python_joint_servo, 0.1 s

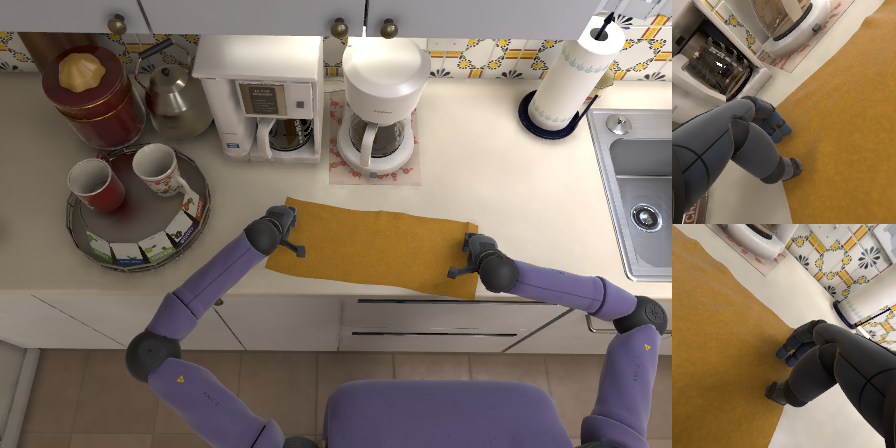R joints 96 33 -81 114 51 -96 85, 548 -124 16, 0 0 -100, 99 -15 0, 35, tips 16 14 106, 26 65 106, 7 65 106. L joints 117 58 -108 100 74 -53 40, 611 306 15, 0 0 -100, -98 17 0, 34, tips 16 -15 105, 26 -65 106, 7 -65 106. Torso joints 237. Camera 122 198 1114, 42 -1 -91, 1 -100 1
right.servo_j([1.668, 0.583, -1.407, 1.993, 0.891, -1.668, 1.475])
right.gripper.move(0.035)
right.move_thumb(0.016, 0.014, 0.106)
right.move_index(0.026, 0.065, 0.106)
right.move_middle(0.007, 0.065, 0.106)
left.servo_j([2.042, 1.010, -1.893, 1.753, 1.300, -0.923, 0.691])
left.gripper.move(0.034)
left.move_thumb(0.016, -0.015, 0.105)
left.move_index(0.026, -0.065, 0.106)
left.move_middle(0.007, -0.065, 0.106)
torso.move(0.237)

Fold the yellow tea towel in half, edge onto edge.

right.servo_j([1.663, 0.584, -1.413, 1.993, 0.885, -1.665, 1.477])
right.gripper.move(0.022)
right.move_thumb(0.016, 0.023, 0.106)
right.move_index(0.026, 0.060, 0.107)
right.move_middle(0.007, 0.060, 0.107)
left.servo_j([2.041, 1.008, -1.894, 1.750, 1.301, -0.923, 0.690])
left.gripper.move(0.025)
left.move_thumb(0.016, -0.020, 0.105)
left.move_index(0.026, -0.061, 0.106)
left.move_middle(0.007, -0.061, 0.106)
